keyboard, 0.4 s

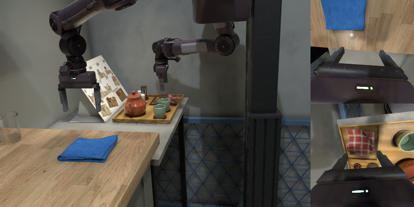R 20 404 1626, 4 98 18, -21 19 -96, 90. L -267 307 986, 0 100 0, -97 0 24, 110. Base. Camera 515, -2 30 95, 100 7 0

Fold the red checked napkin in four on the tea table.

R> d5 f24 w44 k9 q2 j2 x35 L> a1
